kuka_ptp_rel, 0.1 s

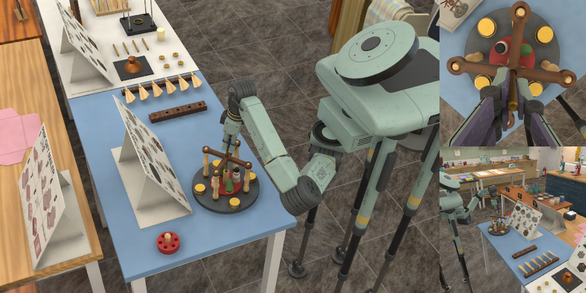R joints -47 108 50 119 58 106 138, 548 -119 220, 9 -10 -99, -67 -74 1, 7. Torso joints 616. Base. Camera 1081 1018 1430, -29 -66 -70, -92 38 2

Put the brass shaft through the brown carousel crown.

PTP_REL {A1 -0.11, A2 -0.27, A3 0.16, A4 0.40, A5 0.20, A6 -0.16, A7 -0.08}
GRIP(0.3)
